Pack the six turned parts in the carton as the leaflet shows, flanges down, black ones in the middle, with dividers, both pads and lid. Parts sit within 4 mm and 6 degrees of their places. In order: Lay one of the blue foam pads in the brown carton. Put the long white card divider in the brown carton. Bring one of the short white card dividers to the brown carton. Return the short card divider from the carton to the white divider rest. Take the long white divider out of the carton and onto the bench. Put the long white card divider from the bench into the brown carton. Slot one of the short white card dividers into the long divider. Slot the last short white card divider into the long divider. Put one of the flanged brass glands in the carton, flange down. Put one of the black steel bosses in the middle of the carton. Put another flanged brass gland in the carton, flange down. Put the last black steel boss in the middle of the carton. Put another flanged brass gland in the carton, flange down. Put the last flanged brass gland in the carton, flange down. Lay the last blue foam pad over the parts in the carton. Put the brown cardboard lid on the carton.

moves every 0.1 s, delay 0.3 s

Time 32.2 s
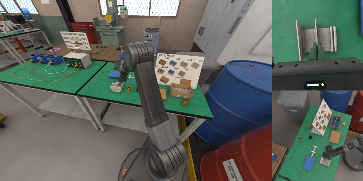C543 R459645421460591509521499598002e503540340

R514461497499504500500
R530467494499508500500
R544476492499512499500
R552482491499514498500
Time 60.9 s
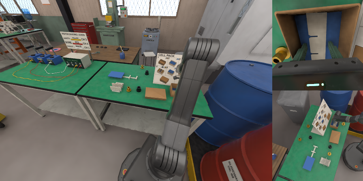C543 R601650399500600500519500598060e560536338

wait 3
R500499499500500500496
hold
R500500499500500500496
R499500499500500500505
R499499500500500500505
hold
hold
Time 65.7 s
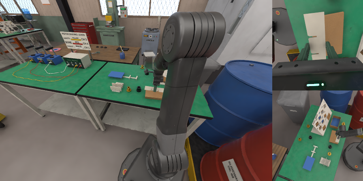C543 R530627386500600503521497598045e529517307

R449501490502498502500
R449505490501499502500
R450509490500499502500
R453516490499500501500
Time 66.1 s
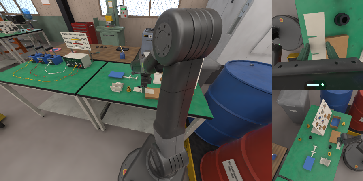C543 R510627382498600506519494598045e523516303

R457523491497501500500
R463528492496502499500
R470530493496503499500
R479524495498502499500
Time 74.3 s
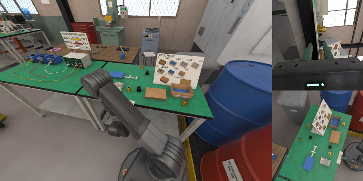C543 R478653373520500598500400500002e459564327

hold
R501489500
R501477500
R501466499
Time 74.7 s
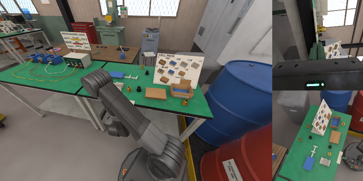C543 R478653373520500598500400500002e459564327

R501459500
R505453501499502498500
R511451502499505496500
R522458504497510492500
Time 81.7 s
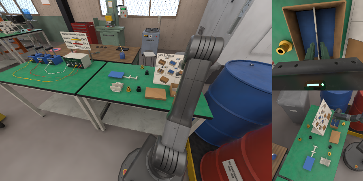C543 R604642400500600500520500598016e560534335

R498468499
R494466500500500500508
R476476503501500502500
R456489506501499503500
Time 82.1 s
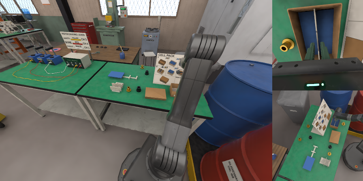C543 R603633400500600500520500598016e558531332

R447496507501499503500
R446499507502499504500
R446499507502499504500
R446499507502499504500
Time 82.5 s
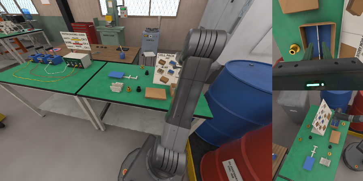C543 R587627403496600501519499598024e551527328

R445500507502499504500
R446499507502499504500
R446499507501499504500
R446499507501499504500
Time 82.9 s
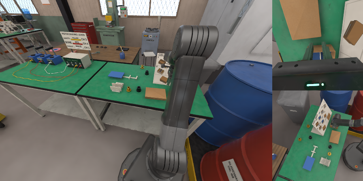C543 R560627407490599505517497598024e542525326

R446499507502499505500
R446499507502499505500
R446499507502499505500
R446499507502499505500
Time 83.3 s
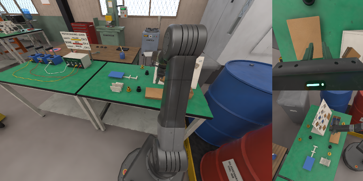C543 R536627410484599506516496599024e534524326

R446499506502500505500
R447499506502500505500
R446498507502500506500
R446499507501500506500
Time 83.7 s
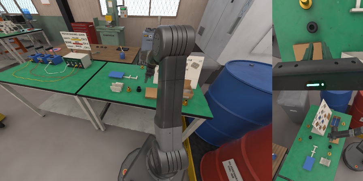C543 R512627413478597509516495599024e526525327

R446501507501500506500
R447502507501501506500
R447505506500501506500
R448509506499501506500
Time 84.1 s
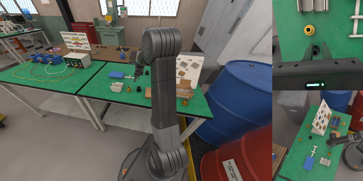C543 R488627417470595510516495599024e518528329

R452514506499502505500
R458516505498502504500
R469513503498502504500
R481508502
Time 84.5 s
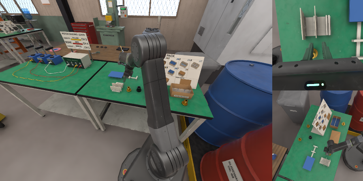C543 R465633420463593509519498598024e509533334

R491503500
R497500499500500501500
R501499499
hold
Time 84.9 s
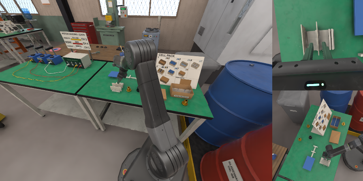C543 R458636421461592508520500598024e504537337

hold
hold
R502505499
R502511499
R502514499
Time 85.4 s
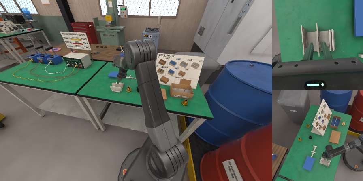C543 R458636421460591508521500598024e504537337

R501514499
R501513499500501500500
R501510499
R501505499
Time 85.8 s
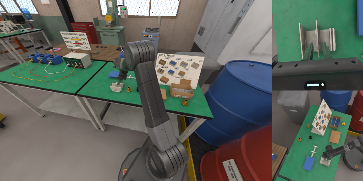C543 R458642421460591508521500598024e503539339

hold
R500499499
R500499499501500500476
hold
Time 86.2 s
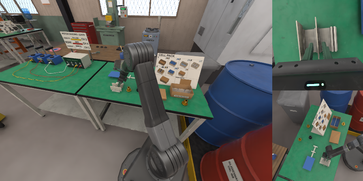C543 R459645421460591508521500598024e503540340

hold
hold
hold
hold
hold
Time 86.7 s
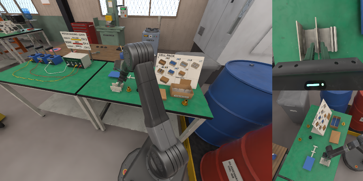C543 R458645421460591509521499598003e503540340

hold
R500488499
R501476499
R507465498500501500500
R515461496499504500500
R530466494499508499500
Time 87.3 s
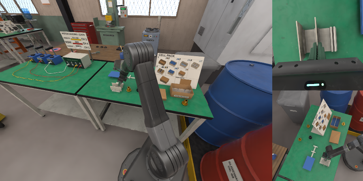C543 R458642421460591509521500598002e504538338

R544476492499511499500
R552484491499513499500
R553488490499514498500
R553492490498515498500
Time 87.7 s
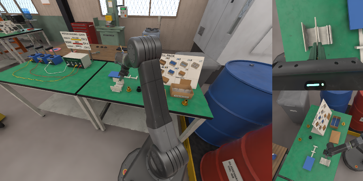C543 R471626419462592512532500595002e512530330

R554495490498515498500
R555497490498515498500
R555498490497516498500
R554498490498516498500
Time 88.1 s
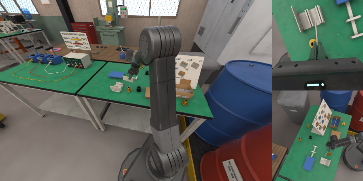C543 R495622415468593518553502585002e521524322

R554498490498516498500
R555498489498516498500
R555498490499516498500
R554499490500517499500
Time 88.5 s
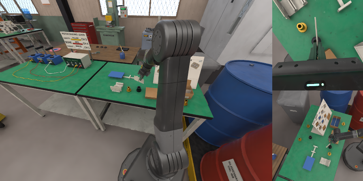C543 R519622411475594522572503570002e529520317

R555499489499517499500
R555498489499517499500
R555498490500518499500
R555498490501518498500
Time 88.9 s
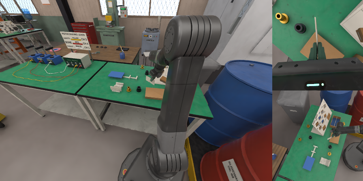C543 R543621407482595526587503549002e536518313

R555498489500517498500
R554499489500517499500
R554500490501517499500
R555502490501517498500
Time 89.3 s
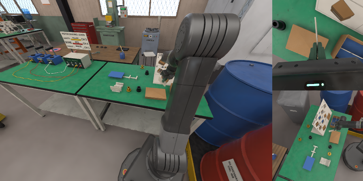C543 R564621403490595530596502527002e542518311

R554504489500517499500
R551506490500516499500
R546508491499514499500
R534507493499511499500
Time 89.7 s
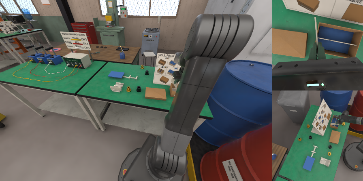C543 R588622399499595532600501501002e549519312

R521505495500507500500
R509502497
R502500498
hold
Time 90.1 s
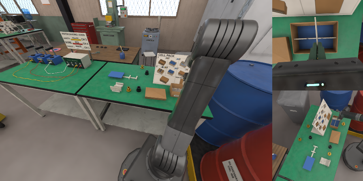C543 R607625395505595530598500481002e555521315

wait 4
R499500500
hold
R499499499
hold
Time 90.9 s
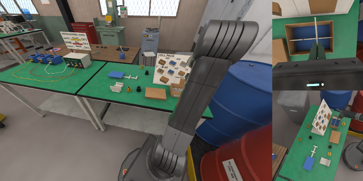C543 R608625395506595530598500481002e555521315

hold
R500504500
R500508500
R500509500500501499500
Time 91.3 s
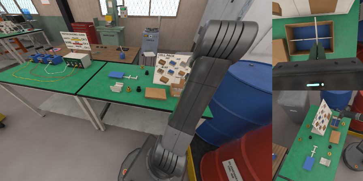C543 R607625395506595530598500481002e555521315

R500508500
R500508500502500499500
R500507499504500499500
R499507497504500500500
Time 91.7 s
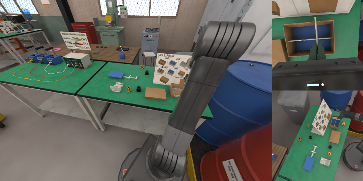C543 R608629396506595530598500480002e556522317

R499507497504500499500
R500507498504500499500
R499507498504500499500
R499510498503500500500
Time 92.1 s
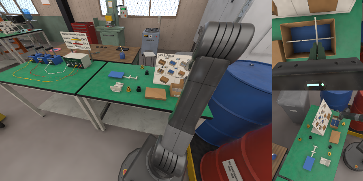C543 R608633395508593536598500480002e556522317

R500513499502500500500
R500513499
R499512499
R499510499
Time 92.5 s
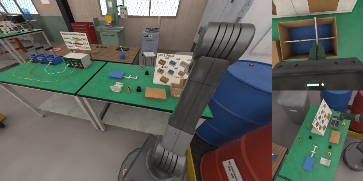C543 R608638395508591540598500480002e557523318

R500508499
R500504499
hold
hold
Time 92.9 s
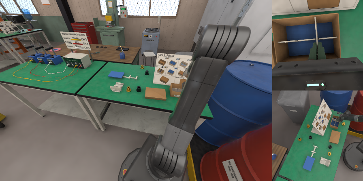C543 R608643395508591540598500480002e559525321

hold
R500499499500500500515
R500499499500500500514
hold
hold
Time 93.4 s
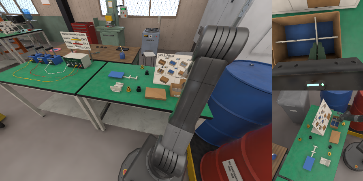C543 R608643395508591540598500480002e559525321

hold
hold
hold
hold
R499489499
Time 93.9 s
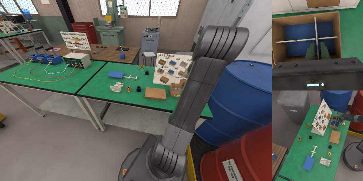C543 R608643395508591540598500480016e559525321

R499478499
R499469499
R495468500500499500500
R478476502499494500500
R459487504498488500508
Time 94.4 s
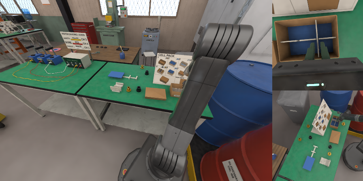C543 R607633395508591540598500480016e556522317

R449495504498485501500
R447499504498485501500
R446500504498484501500
R446499504499484501500
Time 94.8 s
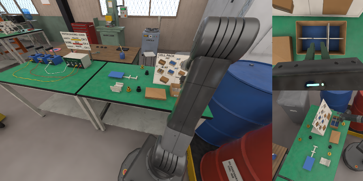C543 R592628397502592538600500495016e550519312

R447499503499484501500
R447500503499484501500
R447500504499484501500
R447500505499483501500
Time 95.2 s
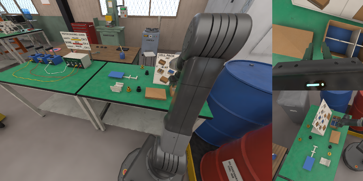C543 R569628399492593535598501519024e543518310

R447499504500483501500
R447499504500483501500
R447499504500484501500
R448500504500484501500
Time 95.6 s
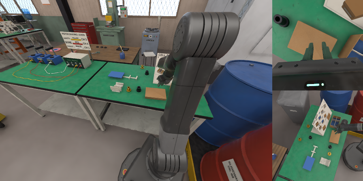C543 R545628401483594531590501543024e537517310

R448500503501484501500
R448499504501484501500
R448499504501484501500
R448499503501484501500
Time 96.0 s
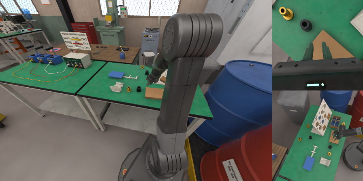C543 R522628403476593526577502564024e530518312

R448499503501485501500
R449499504502485501500
R449501504502485502500
R449502503502486502500
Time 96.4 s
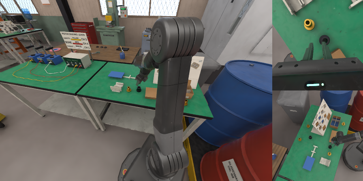C543 R498628405470593521559501581024e523520316

R449505503501486502500
R450508503501487501500
R454511504501488501500
R459512503500489501500
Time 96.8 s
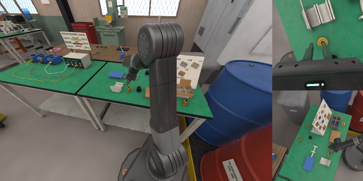C543 R476630406464592515539500592024e514524321

R470510501500492501500
R482506500501495501500
R492502500
hold
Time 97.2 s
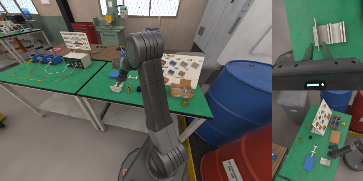C543 R457635408461592509523500597024e506530327

hold
hold
hold
hold
R502499499
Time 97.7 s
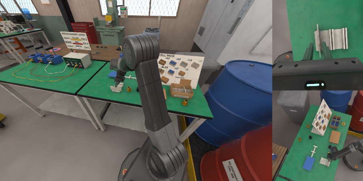C543 R455636408461591509522500597024e504531328

hold
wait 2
R503505500500499500500
R505511501499498500500
R504515501
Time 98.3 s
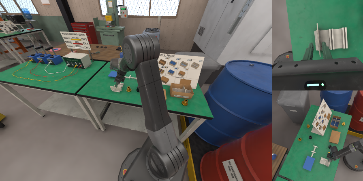C543 R456636408461591509522500597024e504531328

R502515500
R501512499
R501510499
R501506499
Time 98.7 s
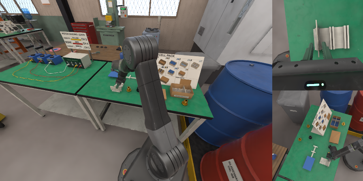C543 R457642408461592508521501598024e504533331

hold
hold
R501499499501500500476
hold
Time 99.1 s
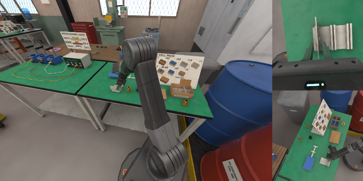C543 R457645408461592508521500598024e503534333

R500499499
hold
hold
hold
